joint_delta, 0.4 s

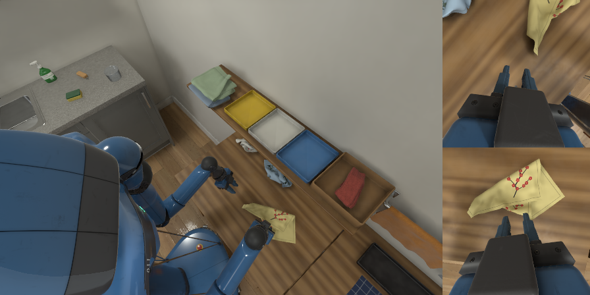R joints -27 -3 120 1 -90 -1, 453 -24 92, 40 22 -89, 47 -88 -1, 30. L joints 16 -13 128 25 -99 -54, 407 213 85, 34 -34 -88, -71 -71 -1, 30. Torso joints 659. Base. Camera 260 -185 1138, 15 52 -84, 91 -41 -9

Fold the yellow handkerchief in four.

R614515471616490258499 L430487499478539553500 B500500500
